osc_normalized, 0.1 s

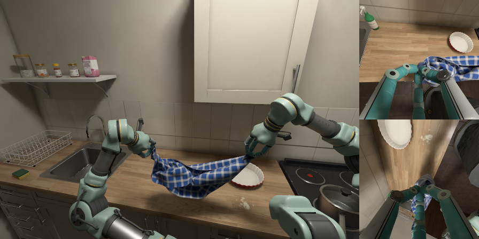R 424 35 404, 29 32 -90, -93 33 -18, 0, tips 0 -5 148, 8 6 147, -3 5 147. L 385 472 392, 70 -10 -70, 33 -83 45, 4, tips 0 7 147, 11 -6 147, -9 -7 147. Camera -209 175 786, 90 23 -37, 23 -97 -3

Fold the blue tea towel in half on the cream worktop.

[-0.070, -0.035, 0.089, -0.009, -0.004, 0.012, 0.86, 0.000, 0.000, 0.000, 0.000, 0.000, 0.000, 0.000, 0.000, 0.000, -0.018, 0.097, 0.103, -0.053, -0.053, 0.113, 0.97, 0.000, 0.000, 0.000, 0.000, 0.000, 0.000, 0.000, 0.000, 0.000]
